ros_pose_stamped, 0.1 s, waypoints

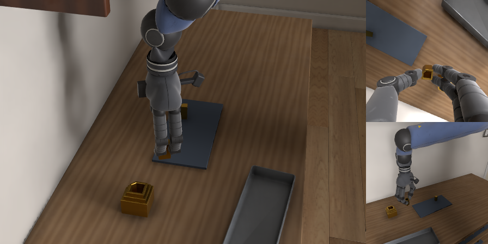R 737 -91 111, 0 1 -100, -30 95 1, 21, tips 0 -22 176, 15 22 178, -15 21 178. Camera 635 784 833, 6 -79 -61, -100 -8 1
pose: {position: {x: 0.7367, y: -0.0909, z: 0.1107}, orientation: {x: 0.154, y: -0.988, z: -0.003, w: 0.002}}
gripper: {position: 0.0207}
thumb: {thumb_x: 0.0000, thumb_y: -0.0217, thumb_z: 0.1763}
index: {index_x: 0.0152, index_y: 0.0218, index_z: 0.1781}
middle: {middle_x: -0.0152, middle_y: 0.0213, middle_z: 0.1777}

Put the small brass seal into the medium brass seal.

pose: {position: {x: 0.7403, y: -0.0836, z: 0.1118}, orientation: {x: 0.200, y: -0.980, z: -0.004, w: -0.001}}
gripper: {position: 0.0064}
thumb: {thumb_x: 0.0000, thumb_y: -0.0110, thumb_z: 0.1720}
index: {index_x: 0.0152, index_y: 0.0137, index_z: 0.1748}
middle: {middle_x: -0.0152, middle_y: 0.0144, middle_z: 0.1753}
